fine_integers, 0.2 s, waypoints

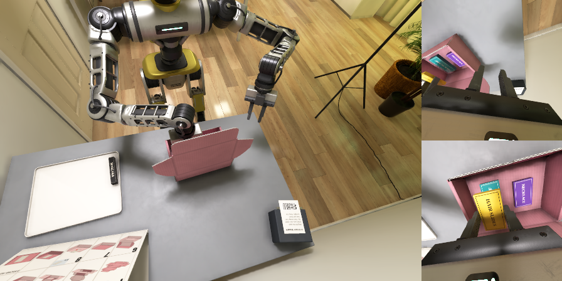R 460 -48 117, 2 -1 -100, -1 100 -1, 50. L 435 243 182, 35 -16 -92, 60 80 9, 33. Base. Camera 799 -104 801, -44 20 -87, 31 95 6
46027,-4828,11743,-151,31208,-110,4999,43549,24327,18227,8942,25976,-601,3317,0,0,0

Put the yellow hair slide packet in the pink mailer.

46656,534,11793,-148,31323,-5,4001,43545,24334,18243,8943,25971,-614,3317,8,-11,-2
